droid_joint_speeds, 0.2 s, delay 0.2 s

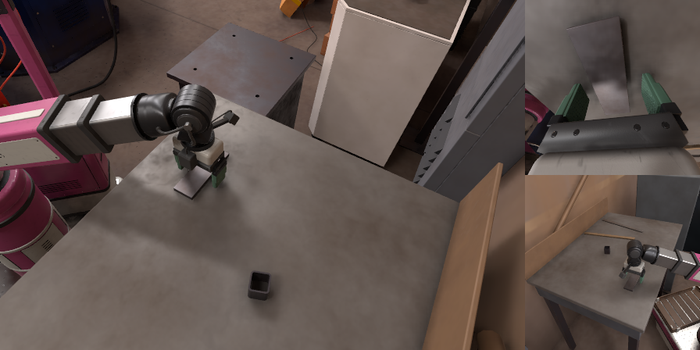R joints -68 110 64 79 0 -110 114, 176 596 20, 0 0 -100, 71 70 0, 84. Camera 665 564 656, -56 21 -80, 26 96 6

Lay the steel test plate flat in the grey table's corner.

[0.00, -0.01, -0.001, -0.001, 0.00, 0.01, 0.00, 0.10]
